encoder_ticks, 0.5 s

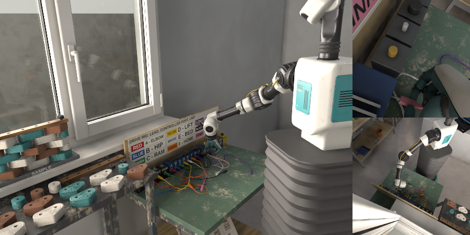R joints -10 60 55 -130 64 -52, 250 -645 29, 40 4 -91, -79 -50 -37, 1, tips 18 35 106, 19 57 107, 7 46 62, -10 43 56, -22 42 51. Torso joints 384. Base. Camera 649 890 783, -14 -94 -30, -99 15 -4
1940,2726,2675,571,2781,1462,1,18,35,106,19,57,107,7,46,62,-10,43,56,-22,42,51,384,0,0,2048

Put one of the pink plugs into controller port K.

1961,2720,2656,560,2783,1448,0,19,45,101,21,47,102,7,46,62,-10,43,56,-21,42,51,384,0,0,2048
